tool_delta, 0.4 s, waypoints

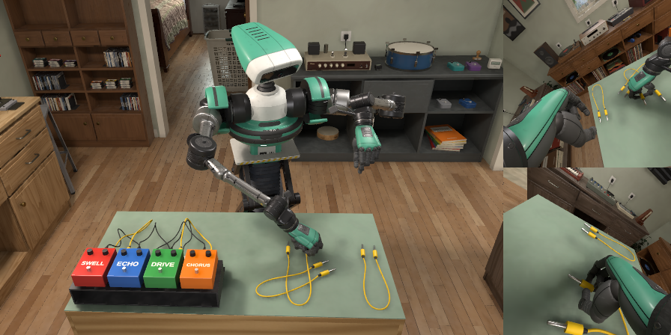R 160 982 1031, 2 100 9, 96 1 -26, 2, tips 18 33 106, 20 57 107, 7 43 71, -10 41 63, -21 39 57. L 333 728 1159, -8 99 -10, -9 9 99, 14, tips 15 -27 124, 15 -67 125, 7 -44 74, -10 -40 66, -21 -39 60. Base. Camera 992, -2 53 85, 100 3 0

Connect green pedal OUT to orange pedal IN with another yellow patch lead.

R508500410496521519498t500506498i501492496m500500495r500500495l500500496 L501501500501499502501t500501500i500500500m499501500r500500500l500500500 B500500500
